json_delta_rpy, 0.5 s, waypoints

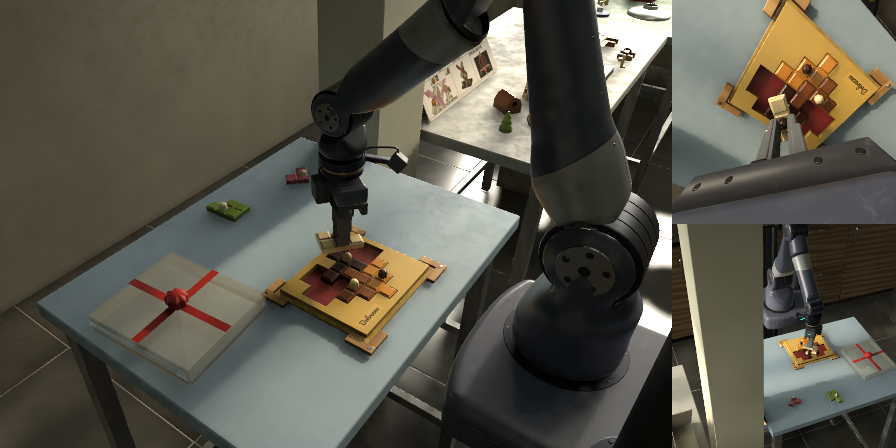R 428 7 76, 0 1 -100, -79 61 0, 13. Base. Camera 2 622 660, 46 -65 -60, -81 -58 0

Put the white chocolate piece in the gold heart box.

{"arm": {"position": {"x": -17.3, "y": 40.7, "z": 0.7}, "rotation": {"roll": -0.3, "pitch": 0.0, "yaw": 24.1}, "grip": 0.09}}
